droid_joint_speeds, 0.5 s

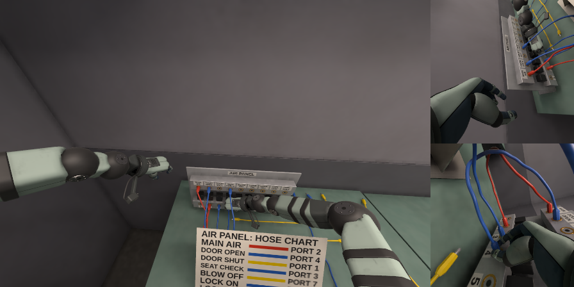R joints 86 22 48 78 -4 -10 -122, 561 -16 896, 40 16 -90, -3 99 16, 2, tips 12 29 104, 14 49 105, 6 38 52, -8 36 47. L joints 166 48 15 126 22 0 -81, 495 249 1187, 37 21 -90, -64 76 -9, 17, tips 13 -19 105, 13 -60 105, 5 -37 62, -8 -34 55. Torso joints 845. Base. Camera 142 11 1595, 81 9 -58, 11 -99 0

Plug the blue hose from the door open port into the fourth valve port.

[0.01, 0.01, -0.01, 0.05, -0.01, 0.04, -0.01, 1.00, 0.003, -0.010, 0.006, -0.002, 0.010, 0.007, 0.000, 0.000, 0.000, 0.000, 0.000, 0.000, 0.02, 0.01, -0.01, 0.01, 0.01, 0.00, 0.00, 0.79, 0.000, 0.000, 0.000, 0.000, 0.000, 0.000, 0.000, 0.000, 0.000, 0.000, 0.000, 0.000, 0.000, 0.000, 0.000, 0.000]
